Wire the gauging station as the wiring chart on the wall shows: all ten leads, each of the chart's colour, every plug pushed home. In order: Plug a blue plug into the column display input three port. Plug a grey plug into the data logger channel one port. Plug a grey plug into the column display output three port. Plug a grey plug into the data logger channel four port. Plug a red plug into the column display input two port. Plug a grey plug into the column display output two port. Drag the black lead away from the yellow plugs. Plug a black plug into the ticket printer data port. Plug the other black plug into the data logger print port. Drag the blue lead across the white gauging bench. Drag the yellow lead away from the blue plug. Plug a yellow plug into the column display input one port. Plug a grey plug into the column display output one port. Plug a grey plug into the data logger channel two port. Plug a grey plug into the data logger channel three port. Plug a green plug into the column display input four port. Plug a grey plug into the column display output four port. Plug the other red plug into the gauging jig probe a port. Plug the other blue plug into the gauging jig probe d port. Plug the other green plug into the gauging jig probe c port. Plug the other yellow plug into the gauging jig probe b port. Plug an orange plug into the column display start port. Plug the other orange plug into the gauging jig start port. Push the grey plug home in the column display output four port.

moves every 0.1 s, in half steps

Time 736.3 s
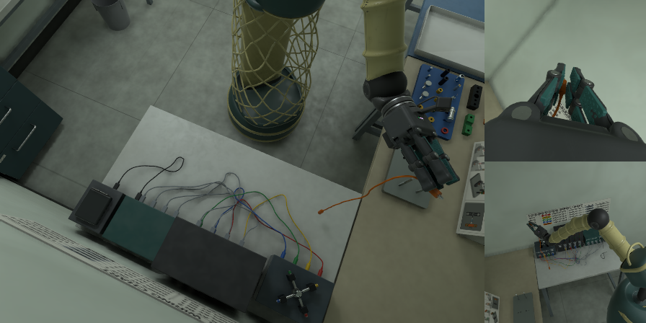C571 R591631292519483403413451492013e547561431

hold
hold
hold
hold
hold
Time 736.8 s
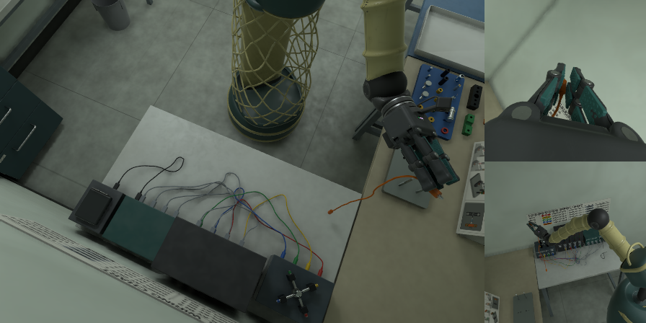C571 R591631292519483403413451492013e547561431

hold
hold
hold
hold
hold
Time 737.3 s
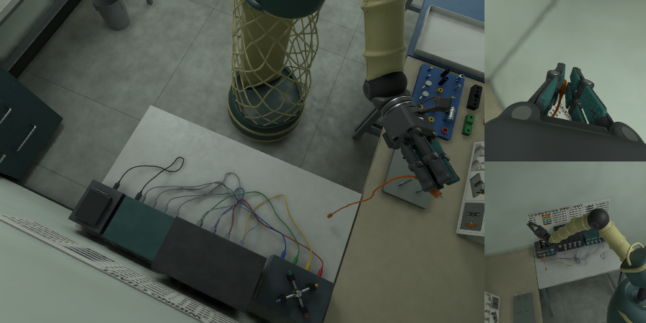C571 R591631292519483403413451492013e547561431

hold
hold
hold
hold
hold
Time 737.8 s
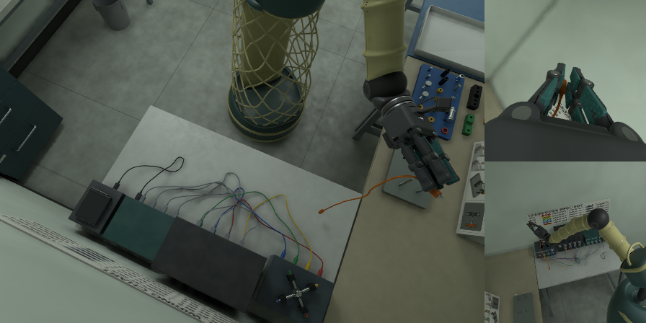C571 R591631292519483403413451492013e547561431

hold
hold
hold
hold
hold
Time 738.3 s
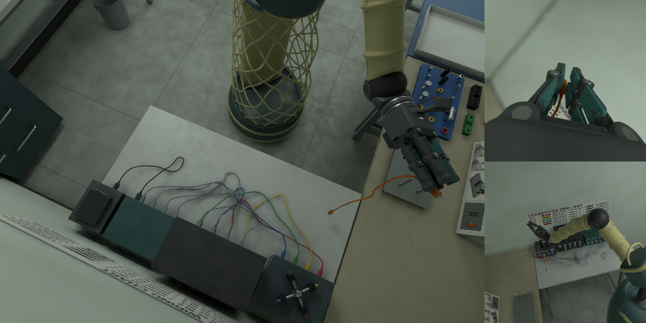C571 R591631292519483403413451492013e547561431

hold
hold
hold
hold
hold
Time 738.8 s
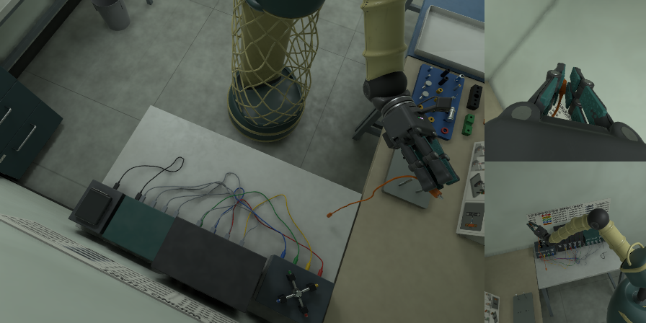C571 R591631292519483403413451492013e547561431

hold
hold
hold
hold
hold
